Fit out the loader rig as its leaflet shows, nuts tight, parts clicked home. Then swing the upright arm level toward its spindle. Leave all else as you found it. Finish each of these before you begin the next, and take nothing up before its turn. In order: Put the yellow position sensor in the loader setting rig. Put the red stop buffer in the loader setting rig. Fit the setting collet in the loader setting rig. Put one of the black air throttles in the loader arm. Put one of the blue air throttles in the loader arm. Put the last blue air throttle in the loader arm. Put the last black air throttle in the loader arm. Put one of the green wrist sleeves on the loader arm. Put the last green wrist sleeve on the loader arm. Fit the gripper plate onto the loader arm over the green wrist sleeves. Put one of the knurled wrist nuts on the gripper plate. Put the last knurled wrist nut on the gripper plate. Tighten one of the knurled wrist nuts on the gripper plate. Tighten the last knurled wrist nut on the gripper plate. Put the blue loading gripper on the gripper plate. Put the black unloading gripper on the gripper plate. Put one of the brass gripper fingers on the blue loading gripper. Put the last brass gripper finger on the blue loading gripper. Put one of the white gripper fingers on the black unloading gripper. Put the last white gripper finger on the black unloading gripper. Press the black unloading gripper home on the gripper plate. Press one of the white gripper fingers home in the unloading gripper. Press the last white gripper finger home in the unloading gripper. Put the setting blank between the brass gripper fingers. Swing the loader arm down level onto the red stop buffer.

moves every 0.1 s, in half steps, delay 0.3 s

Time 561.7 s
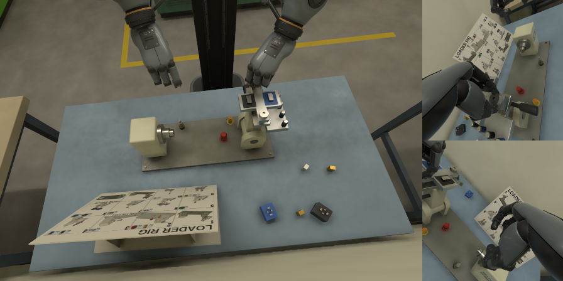C566 R467608342498600500534500406017t517523607i526569609m506544575r487540566e384542411 L527618344501600501563499577001t512466623i525441624m506455563r486457556e616564415

Li501490501m500500506r500501505
Lt500504500i500496500r500500504
Lt500501500
hold
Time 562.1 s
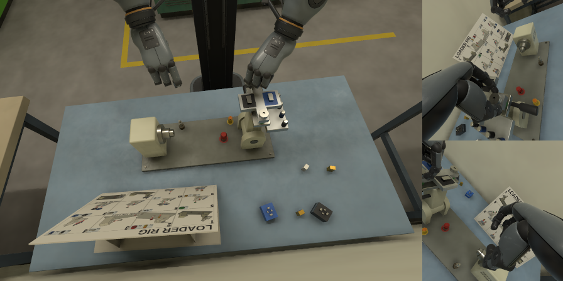C566 R467608342498600500534501406017t517523607i526569609m506544575r487540566e384542411 L527618344501600501563499577016t517476624i526431625m506456571r487459563e616564415

L500498500500504500500
L500498500498506499500
L501496498498510499500
L501496498498512499500
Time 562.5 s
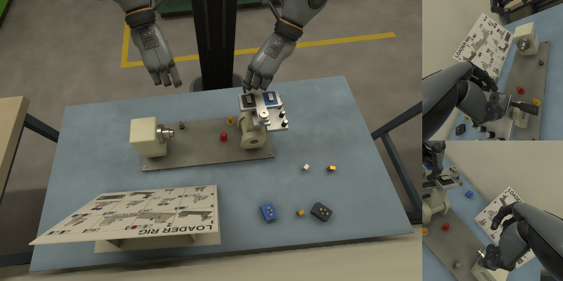C566 R467608342498600500534501406017t517523607i526569609m506544575r487540566e384542411 L527618344501600501564499577019t517479624i526429625m506456575r487460567e616564415

L501498498500508500500
L500500500500504500500
hold
hold
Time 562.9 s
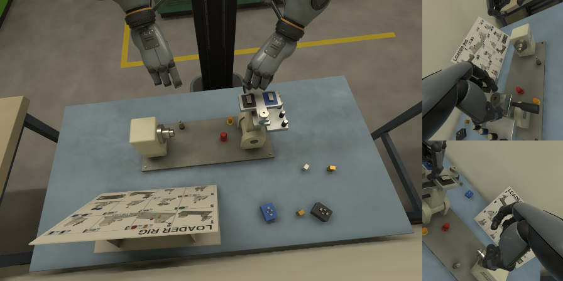C566 R467608342498600500534501406017t517523607i526569609m506544575r487540566e384542411 L527617344501600500569499572019t517479624i526429625m506456575r487460567e616563415

Lt500497500i500502500
Lt500494500i500504500
L499502502i500504500
Lt500495500i500504500
Lt500501500i500504500
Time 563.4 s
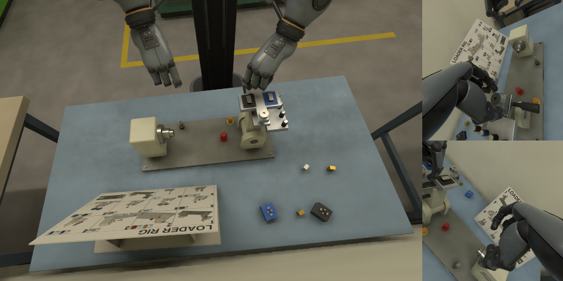C566 R467608342498600500534501406017t517523607i526569609m506544575r487540566e384542411 L527617344501600500570499572017t517477624i526430625m506456575r487460567e616563415

Li499504500
Li499505500
Lt501496499i500503499
Lt501488497i499510496m500500498r500500498
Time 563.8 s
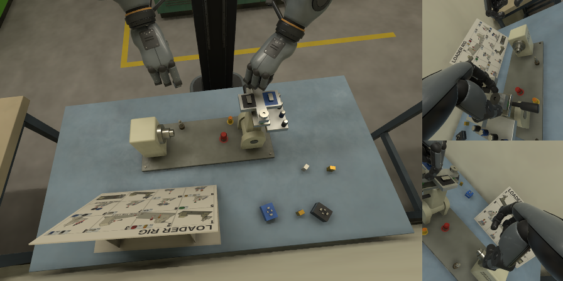C566 R467608342498600500534501406017t517523607i526569609m506544575r487540566e384542411 L527618344501600500570499572012t517474624i525435625m506456575r487460567e616563415

Lt501484496i499513495m500500497r500500497
Lt501488497i499510497m500500497
Lm500500497r500500497
Lm500500497r500500497
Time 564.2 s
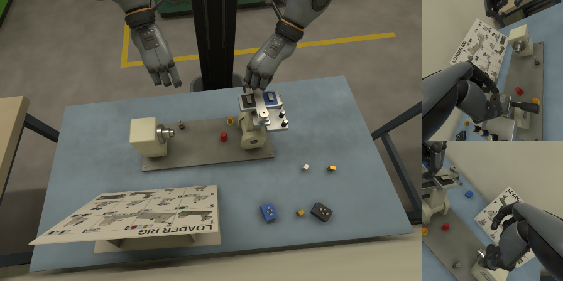C566 R467608342498600500534501406017t517523607i526569609m506544575r487540566e384542411 L527618344501600500570499572008t517472623i525439624m506456574r487459566e616563415

Lm500500497r500500497
hold
Lm500500497r500500497
hold
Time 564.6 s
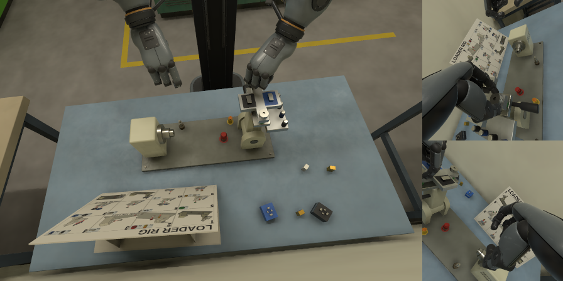C566 R467608342498600500534501406017t517523607i526569609m506544575r487540566e384542411 L527618344501600500570499572007t516471623i525439624m506456570r487459562e616563415

hold
L500500500500504500500t502490498m500500497r500499498
L500500500500508500500
L500500500500514500500
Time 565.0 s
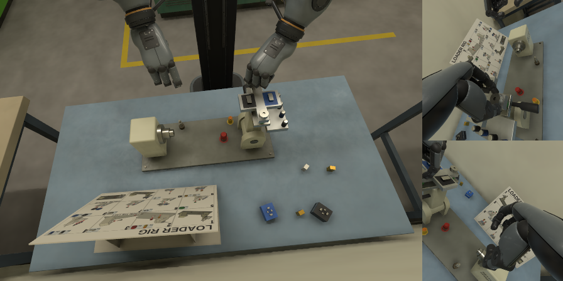C566 R467608342498600500534501406017t517523607i526569609m506544575r487540566e384542411 L527618344501600500570499572007t516471623i525439624m506456566r487459559e616563415

L500498500500518500500t501490498i499509497m500499499r500499499
L500500500500520500500
L500500500500520500500
L498500499500520500500
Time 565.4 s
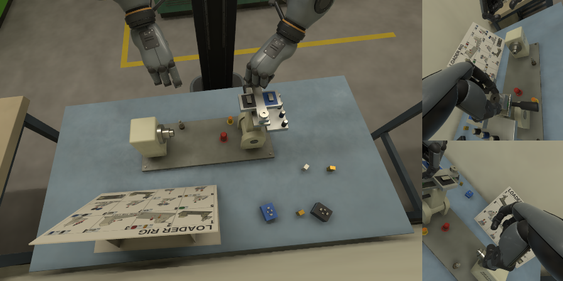C566 R467608342498600500534501406017t517523607i526569609m506544575r487540566e384542411 L527618344501600500576499565005t517470623i525440624m506456564r487458557e616563415

L498500499500522500500
L500498500500522500500
L501500498500520500500
L498500499500520500500
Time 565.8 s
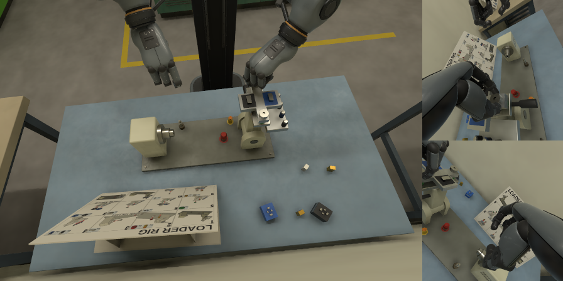C566 R467608342498600500534500406017t517523607i526569609m506544575r487540566e384542411 L526618344501600499585499552005t516470623i525440624m506455563r486458556e616563414

L498498499500520500500t501489497i499511497
L498500499500520500500t502486496i499513496
L498500499502520501500t501490497i499509497r500499500
L500500500502520501500t502487496i499512495
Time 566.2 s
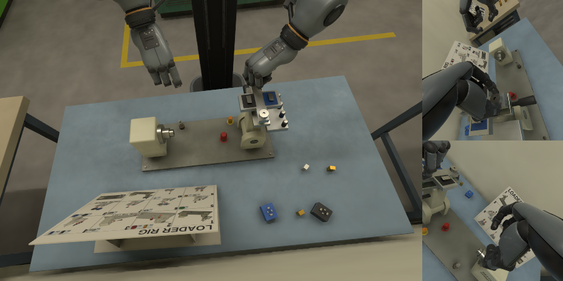C566 R467608342498600500534500406017t517523607i526569609m506544575r487540566e384542411 L526618344501600499592499540006t516470623i525440624m506455563r486458556e615563413

L498500499500522500500t502484495i499514494
L498500499500522500500t501490497i499509496
L500500500500520500500t501488497i499510497
L500500500500516500500t502486496i499512496e493496492
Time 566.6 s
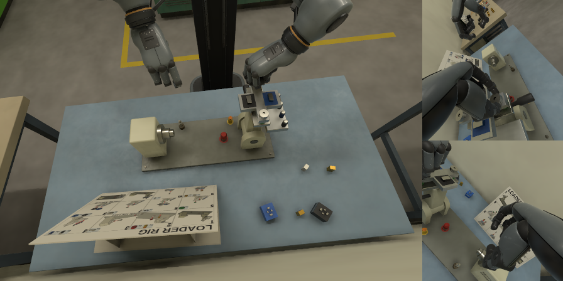C566 R467608342498600500534501406017t517523607i526569609m506544575r487540566e384542411 L526618344500600499597500526005t516469623i525440624m506455563r486457556e614564411

L498500499501512498500t502483495i499516494
Lt502481493i498518492
L500500500500502500500t502478492i498520491
Lt503476491i498522490
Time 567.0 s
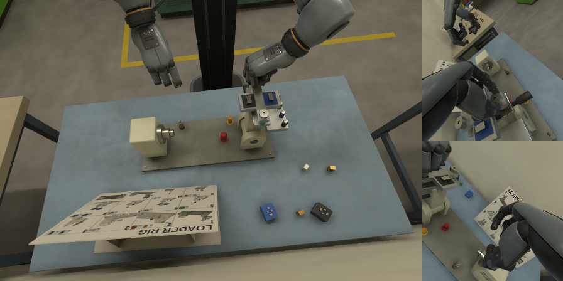C566 R467608342498600500534500406017t517523607i526569609m506544575r487540566e384541411 L526618344501600499599499511005t516469623i525440624m506455563r486457556e611564408

hold
hold
L499500497500504500500
L499500497500508500500
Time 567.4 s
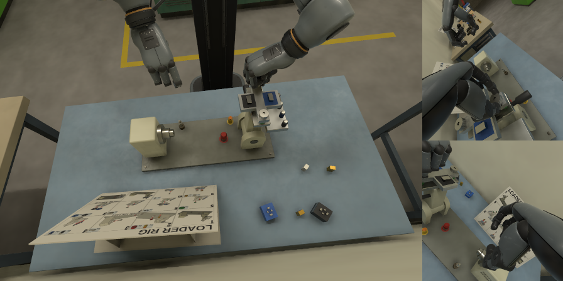C566 R467608342498600500534501406017t517523607i526569609m506544575r487540566e384541411 L526618344501600499599499510004t515469623i525441624m506455563r486457556e611565408

L498500499500514500500
L499500497500518500500
L499500497500520500500
L498500499500520500500
L498500499500520500500
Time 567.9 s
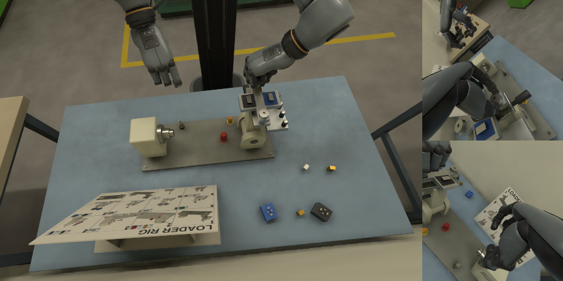C566 R467608342498600500534500406017t517523607i526569609m506544575r487540566e384541411 L526618344500600499600500503004t515469623i525441624m506455563r486457556e610566407

L498500499500520500500
L498500499500520500500
L498500499500520500500
L498500499501520498500
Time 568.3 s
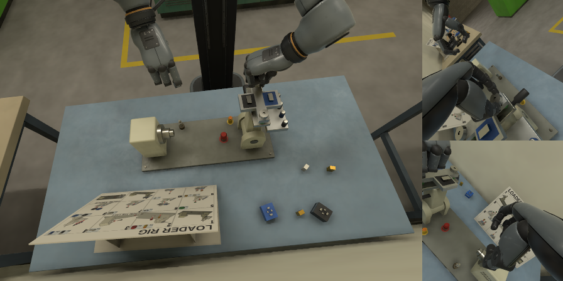C566 R467608342498600500534500406017t517523607i526569609m506544575r487540566e384541411 L526618344500600499599500489004t515469623i525441624m506455563r486457556e608567404

L498500499499520497500
L498500499498520499500
L498500499500520500500
L500500500500520500500
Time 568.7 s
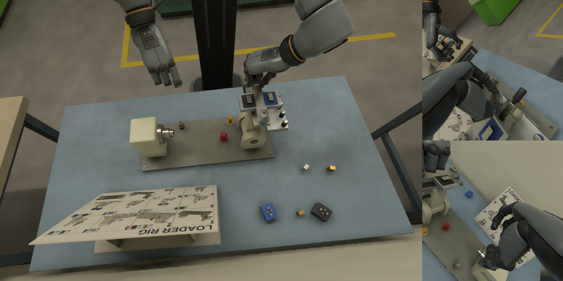C566 R467608342498600500534501406017t517523607i526569609m506544575r487540566e384541411 L525618344500600499597499474004t516469623i525440624m506455563r486457556e605568401

L500500500500522500500
L500500500500522500500e485496487
L500500500500520500500
L500500500501514498500
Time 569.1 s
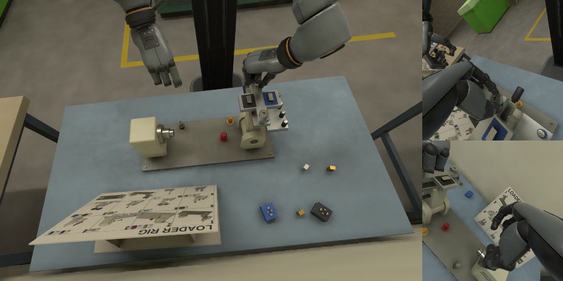C566 R467608342498600500534501406017t517523607i526569609m506544575r487540566e384541411 L525618344500600498592499461004t516469623i525440624m506455563r486457556e602569399

L500500500501510498500
L500500500500508500500
L500500500500508500500
L500500500500508500500
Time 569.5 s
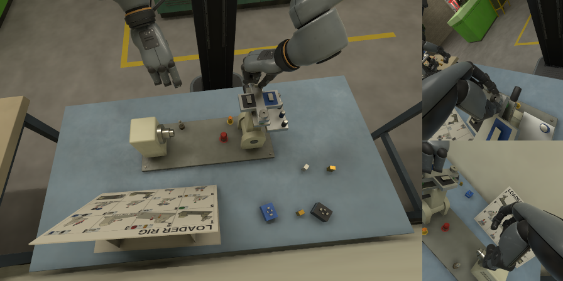C566 R467608342498600500534501406017t517523607i526569609m506544575r487540566e384541411 L525618344500600499587499450005t516469623i525440624m506455563r486457556e600569397

L500500500500508500500
L500500500500508500500
L500500500500506500500
L500500500500506500500
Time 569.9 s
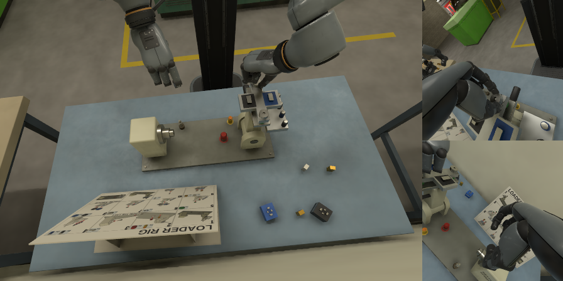C566 R467608342498600500534501406017t517523607i526569609m506544575r487540566e384541411 L525618344500600499584500446005t517469623i525440624m506455563r486457556e599569396

L500500500500508500500
L500500500498508499500
L500500500498508499500
L500500500500500500500
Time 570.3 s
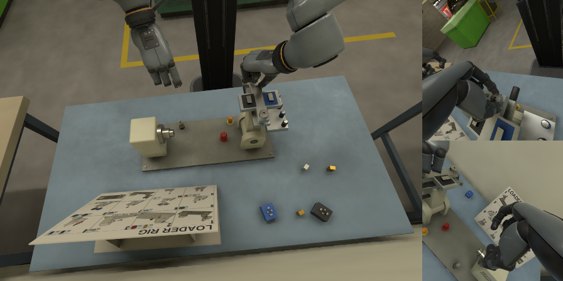C566 R467608342498600500534501406017t517523607i526569609m506544575r487540566e384540411 L525618344499600499582500442005t517469623i525440624m506455563r486457556e598569395

hold
hold
hold
hold
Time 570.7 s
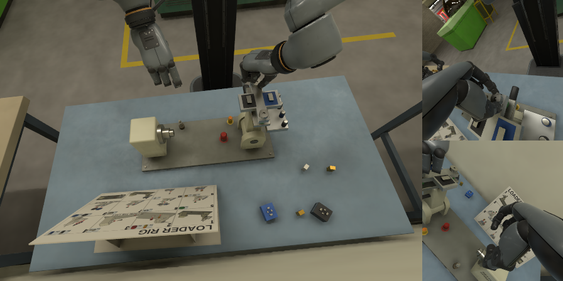C566 R466608342498600500534501406017t517523607i526569609m506544575r487540566e384540411 L525618344500600499580499440005t517469623i525440624m506455563r486457556e598569395

Lt502476491i498524489
Lt503470487i497529484
Lt503469487i497530484
Lt504467486i498531483
hold
L500500500500502500500
L500500500500506500500
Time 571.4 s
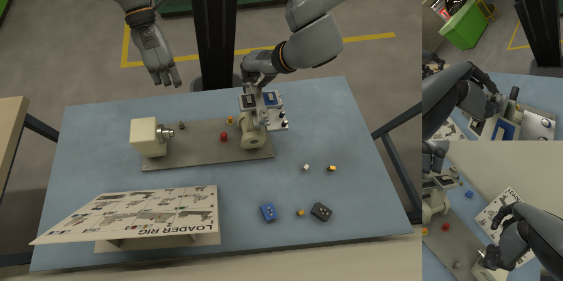C566 R467608342498600500534501406017t517523607i526569609m506544575r487540566e384541411 L525618344500600499581500441004t516469623i525440624m506455563r486457556e598569395

L500500500500510500500
L500500500500512500500
L500500500500512500500
L500500500500512500500
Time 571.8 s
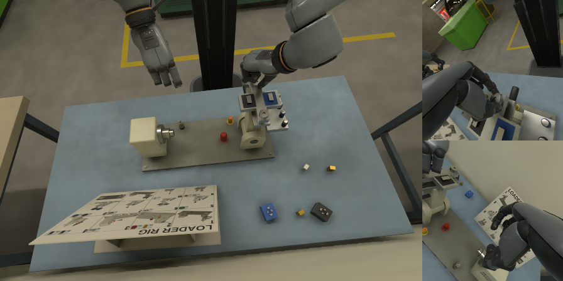C566 R467608342498600500534501406017t517523607i526569609m506544575r487540566e384540411 L525618344499600499579500439004t516468623i525440624m506455563r486457556e597569395

L500500500500514500500
L500500500500514500500
L500500500500510500500
hold
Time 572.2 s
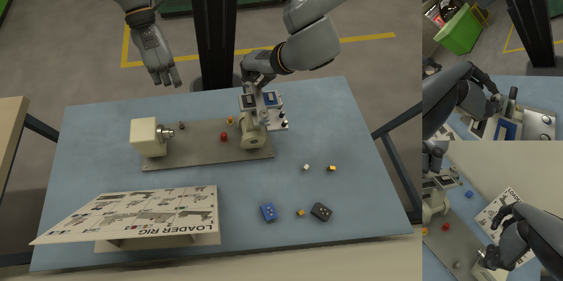C566 R467608342498600500534501406017t517523607i526569609m506544575r487540566e384540411 L525618345499600499574500433004t516468623i525440624m506455563r486457556e595570394

L500500500498504499500
hold
L500500500500504500500
hold
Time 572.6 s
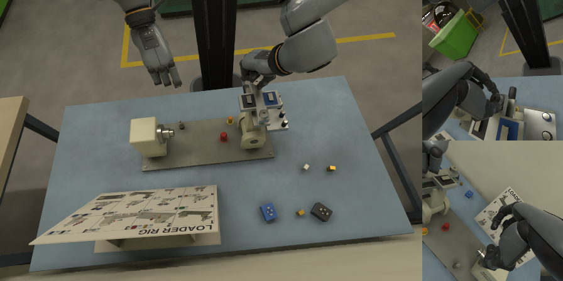C566 R466608342498600500534501406017t517523607i526569609m506544575r487540566e384541411 L525618345499600499571500429004t516468623i525440624m506455563r486457556e595570393

hold
Lt503478492i498522490
Lt501495499i500505499
Lt500501500i500499500
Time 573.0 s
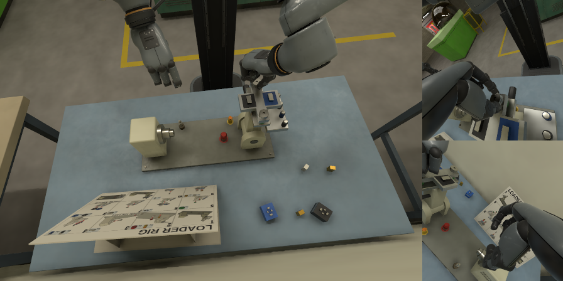C566 R467608342498600500534501406017t517523607i526569609m506544575r487540566e384541411 L525618345499600499570500428004t516469623i525440624m506455563r486457556e594570393

L500500500t499501500i500499500
Lt499501499i500499499
Lt500502500i500498500
Lt501507500i501494500m500501503r500501502
Lt501508500i501492500m500501507r500501505
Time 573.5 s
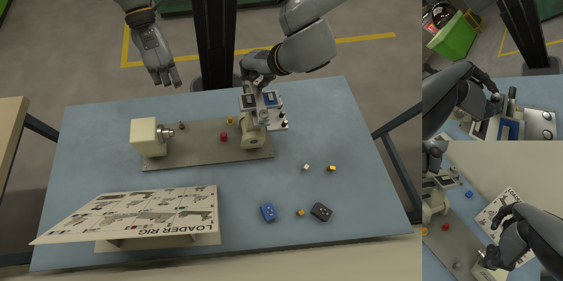C566 R467608342498600500534501406017t517523607i526569609m506544575r487540566e384541411 L525618345499600499569500428008t516471623i525438624m506455563r486457556e594570393

Lm500502507r500501505
Lt500503500i500496500m500500506r500501505
Lm500500505r500501505
Lr500501504
Lr500501503
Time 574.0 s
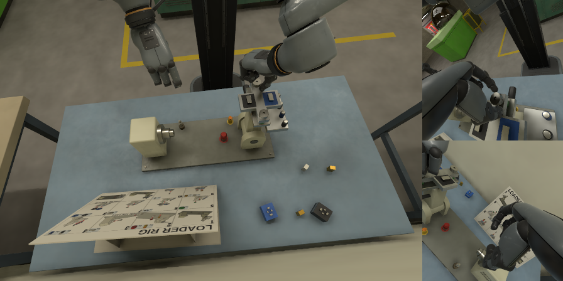C566 R467608342498600500534501406017t517523607i526569609m506544575r487540566e384541411 L525618345499600499569500428018t517478623i526430624m506457570r487458561e594570393

hold
hold
L500496500
L500492500
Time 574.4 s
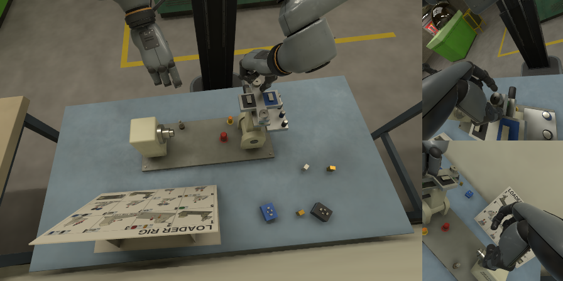C566 R467608342498600500534501406017t517523607i526569609m506544575r487540566e384541411 L525618345499600499569500428020t516479623i526429624m506457574r487460566e594570393

L500486500
L500482500
L499480497500498500500
L500482496500494500500
L502488489500484500500
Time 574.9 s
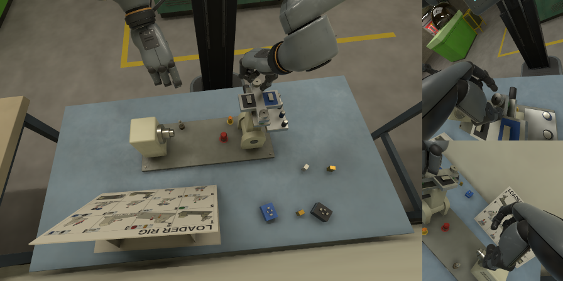C566 R467608342498600500534501406017t517523607i526569609m506544575r487540566e384540411 L525616344499600499569500428020t516479623i526429624m506457574r487460566e594569393

L501494482500476500500
L503498479500470500500e509492505
L503498474500466500500
L503500474500466500500
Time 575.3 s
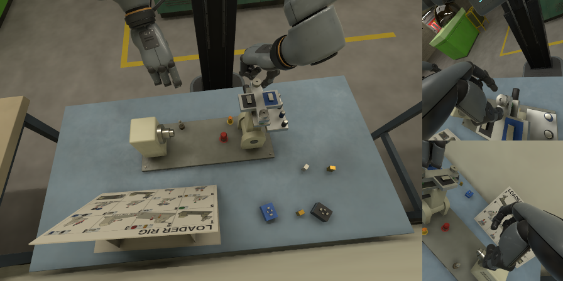C566 R466608342498600500534501406017t517523607i526569609m506544575r487540566e384541411 L525612343499600499575500434020t516479623i526429624m506457574r487460566e595568393

L502502476500466500500
L504500477500466500500
L505498475500464500500
L505500475500464500500
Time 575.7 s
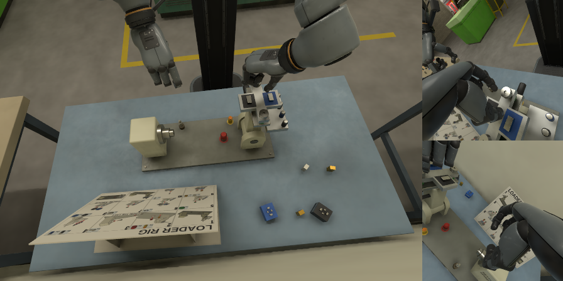C566 R467608342498600500534501406017t517523607i526569609m506544575r487540566e384540411 L525612337500600499589500454020t516479623i526429624m506457574r487460566e597567395

L503500474500466500500
L502500476500466500500e513490510
L503498474498466499500
L503498474498466499500
